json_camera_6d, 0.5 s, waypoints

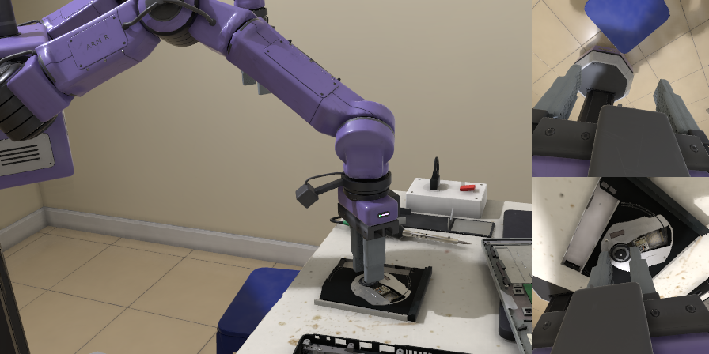R 153 135 909, 8 93 37, 33 32 -89, 25. L -19 -196 1276, 8 93 36, 33 32 -89, 94. Camera 1252, -8 -93 -36
{"right": {"position": [0.153, 0.135, 0.909], "rotation": [0.940, -0.193, 0.281, 0.332, 0.321, -0.887], "gripper": 0.025}, "left": {"position": [-0.019, -0.196, 1.276], "rotation": [0.939, -0.195, 0.283, 0.334, 0.318, -0.887], "gripper": 0.094}}

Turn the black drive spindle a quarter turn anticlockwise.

{"right": {"position": [0.153, 0.146, 0.913], "rotation": [0.941, -0.196, 0.276, 0.328, 0.324, -0.888], "gripper": 0.025}, "left": {"position": [-0.020, -0.197, 1.276], "rotation": [0.939, -0.195, 0.283, 0.334, 0.318, -0.888], "gripper": 0.094}}
